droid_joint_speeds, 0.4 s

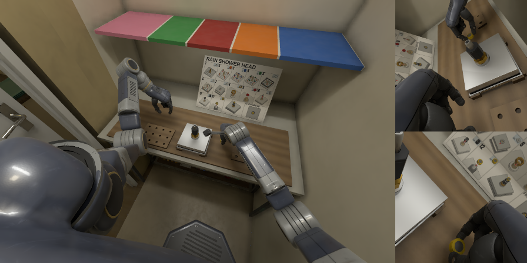R joints -8 37 -44 70 7 -65 31, 545 81 59, 0 0 -100, 94 34 0, 9, tips 15 31 124, 15 64 125, 7 45 63, -10 42 56, -22 42 51. L joints 34 54 -1 52 39 -112 -93, 528 385 155, 0 0 -100, -31 95 0, 20, tips 15 -22 124, 15 -72 125, 6 -43 74, -10 -40 66, -21 -39 60. Torso joints 655. Camera 103 31 688, 56 23 -80, 39 -92 0

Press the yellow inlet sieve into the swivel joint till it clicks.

[-0.04, 0.10, 0.04, 0.12, 0.04, -0.21, 0.01, 1.00, 0.000, 0.000, 0.000, 0.000, 0.000, 0.000, 0.000, 0.000, 0.000, 0.000, 0.000, 0.000, 0.000, 0.000, 0.000, 0.00, 0.00, 0.00, 0.00, 0.00, 0.00, 0.00, 0.80, 0.000, 0.000, 0.000, 0.000, 0.000, 0.000, 0.000, 0.000, 0.000, 0.000, 0.000, 0.000, 0.000, 0.000, 0.000, 0.000]
